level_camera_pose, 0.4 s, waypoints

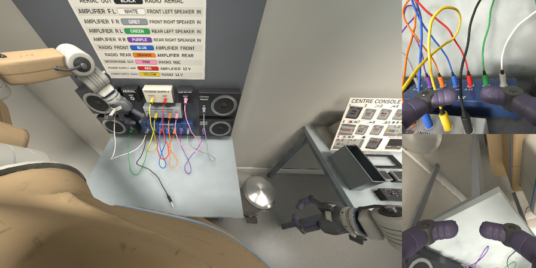R 326 542 97, -33 90 29, -66 0 -75, 20, tips 0 -19 130, 0 18 131. L -293 468 449, 29 96 4, -94 28 18, 22, tips 0 20 131, 0 -19 131. Base. Head 26 50. Camera 714, 0 77 64, 100 0 0
R581636274467590529434500425020t500500500i500500500 L427617362529596504406528518022t500500500i500500500 B500500500 E500500

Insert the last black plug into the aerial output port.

R582636275467590529434500425020 L424619349527596492430525567020t500499499
